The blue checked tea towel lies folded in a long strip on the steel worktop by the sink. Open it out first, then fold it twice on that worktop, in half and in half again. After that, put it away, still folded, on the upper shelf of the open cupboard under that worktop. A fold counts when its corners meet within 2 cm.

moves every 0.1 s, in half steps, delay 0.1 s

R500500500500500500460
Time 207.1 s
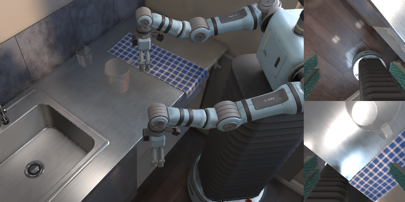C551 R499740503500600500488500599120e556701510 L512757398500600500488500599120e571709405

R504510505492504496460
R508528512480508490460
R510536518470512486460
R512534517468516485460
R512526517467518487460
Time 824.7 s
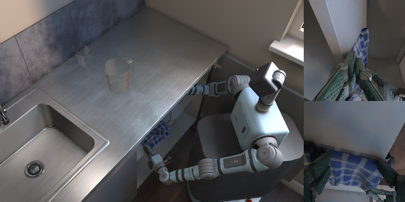C551 R529885524460584464577509436089e609853558 L509886475458521588491402519001e580837419

R498480501503500501503
R496478501501502502460
R487468506500506506460
R478460515499508511460
R471454520498510513460
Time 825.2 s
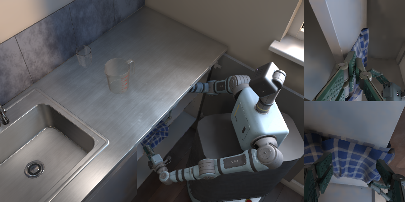C551 R527878525456583465574512434072e607851561 L509886474458521588491402519001e580837419

R472456517498512513500
R482472510
hold
R498500501
hold
hold
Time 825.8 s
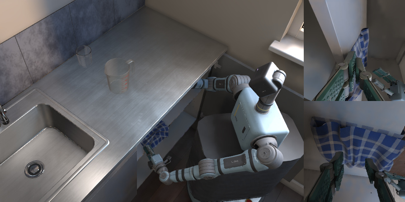C551 R523870528448579468569517430041e606847565 L509886474458521588491402519001e580837419

hold
R501516497501512504466
R502530493502522508500
R504536492502526508500
R504534492504524507500
R503528495503516503500
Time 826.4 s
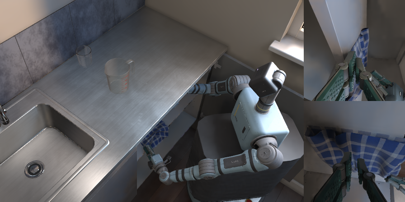C551 R524876527441577477557521421003e610852560 L509886474458521588491402519001e580837419

R501522497
R502516499
R502516499
R502516499
R500514500
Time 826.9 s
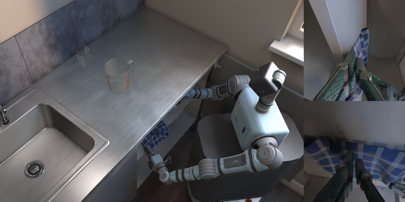C551 R524881526439577480553522418004e613856555 L509886474458521588491402519001e580837419

R500508500
hold
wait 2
R499502498
R499504498
R498506501
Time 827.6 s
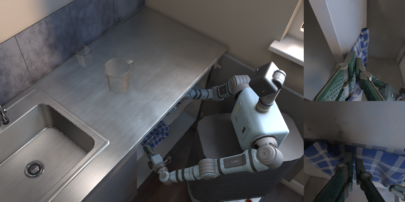C551 R524883526439577481553522418004e614857554 L509886474458521588491402519001e580837419

R498506501
R500506500
R500506500
hold
R500506500500500500500
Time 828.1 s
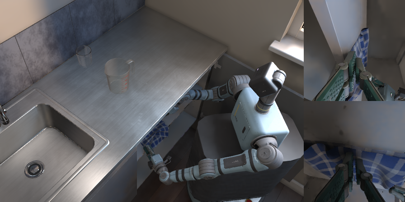C551 R524884526439577481553522418004e615857553 L509886474458521588491402519001e580837419

R494506502500498500500
R487506504500496500500
R480504509500494500500
R478504509500494500500
R477506507500494500500
